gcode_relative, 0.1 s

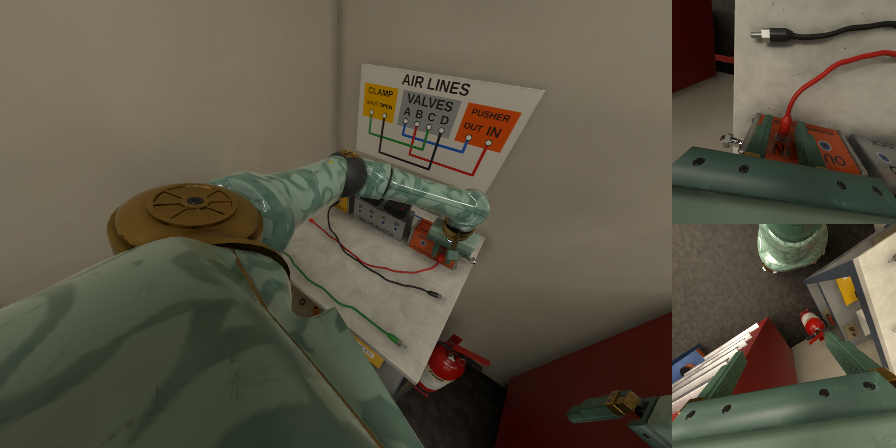R 389 -134 185, 0 0 -100, 0 100 0, 110. L 559 250 56, 12 4 -99, -34 94 0, 32. Base. Head 59 45. Camera 86 69 586, 37 61 -70, 85 -52 0

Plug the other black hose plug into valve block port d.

T2 G91 G1 X-7.9 Y-3.0 Z9.0 A0.0 B0.0 C-0.8 S32.1
